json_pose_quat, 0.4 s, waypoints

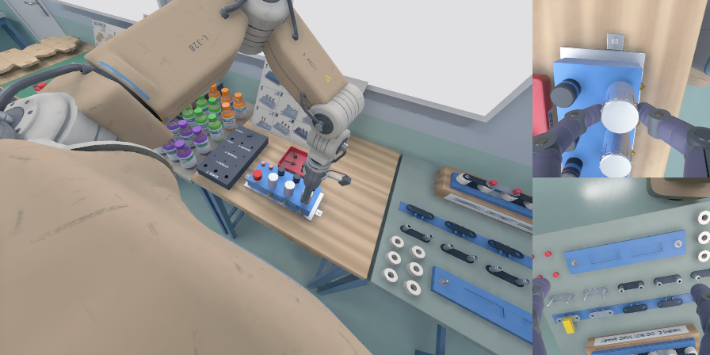R 452 -434 275, 0 0 -100, 0 100 0, 126, tips 0 -74 146, 0 74 147. L 369 162 69, 0 1 -100, -94 -33 0, 25, tips 0 20 145, 0 -21 146. Base. Head 44 55. Camera 69 49 581, 41 40 -82, 70 -72 0
{"right": {"position": [0.452, -0.434, 0.275], "rotation": [0.001, 0.000, -1.000, -0.001], "gripper": 0.126, "thumb": [0.000, -0.074, 0.146], "index": [0.000, 0.074, 0.147]}, "left": {"position": [0.369, 0.162, 0.069], "rotation": [0.003, -0.817, 0.577, 0.001], "gripper": 0.025, "thumb": [0.000, 0.020, 0.145], "index": [0.000, -0.021, 0.146]}, "base": [0.000, 0.000, 0.000], "head": [0.769, 0.961]}

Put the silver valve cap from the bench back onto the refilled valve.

{"right": {"position": [0.452, -0.433, 0.275], "rotation": [0.001, 0.000, -1.000, 0.000]}, "left": {"position": [0.369, 0.163, 0.068], "rotation": [0.002, -0.841, 0.540, 0.002], "gripper": 0.038, "thumb": [0.000, 0.027, 0.146], "index": [0.000, -0.028, 0.147]}}
